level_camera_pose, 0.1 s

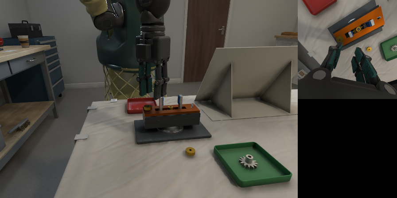R 10 169 492, 0 100 0, 80 0 -60, 38. Base. Camera 334, 0 37 93, 100 1 0
R502542373500600500580500440038 B500500500

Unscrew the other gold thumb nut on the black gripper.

R501542375500600500569500428038
